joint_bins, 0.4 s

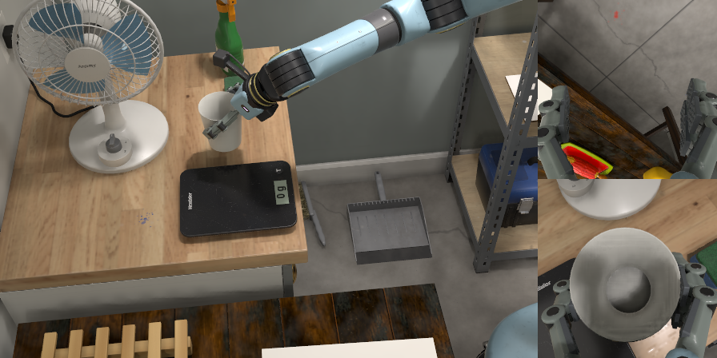R joints 14 52 68 11 -67 -116, 442 -781 102, 20 -67 -72, -96 -29 0, 79. L joints 53 0 62 0 -115 0, 614 241 182, 0 0 -100, 0 100 0, 104. Torso joints 557. Camera 1148 27 1115, -48 -46 -75, -65 76 -5

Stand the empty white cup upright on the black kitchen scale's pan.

143 106 134 120 135 91 188 128 128 128 128 128 128 255 128
